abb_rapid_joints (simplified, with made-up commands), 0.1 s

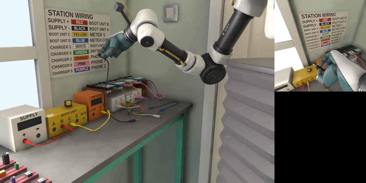R joints 3 32 122 -12 -85 102, 470 -433 288, 67 1 -74, 13 -99 10, 1, tips 17 35 107, 19 56 107, 6 45 65, -10 42 58, -21 41 53. Torso joints 433. Base. Camera 494 458 361, -18 -96 -23, -98 18 0
MoveAbsJ [3.0,31.7,121.5,-11.8,-84.6,101.9], v10, fine, tool0;
g_MoveTo 0.5;
Set_thumb [17.1,34.9,106.5];
Set_index [19.0,56.2,107.1];
Set_middle [6.3,44.6,64.9];
Set_ring [-9.8,42.0,57.9];
Set_little [-21.4,40.7,52.7];
Set_torso [433.1];
Set_base [0.0,0.0,0.0];

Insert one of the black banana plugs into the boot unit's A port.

MoveAbsJ [5.9,28.6,120.9,-15.1,-86.2,101.3], v150, fine, tool0;
g_MoveTo 0.1;
Set_thumb [17.3,37.8,105.3];
Set_index [19.5,52.6,105.8];
Set_middle [6.3,44.6,64.2];
Set_ring [-9.9,42.0,57.8];
Set_little [-21.1,40.7,52.8];
Set_base [0.0,0.1,0.0];
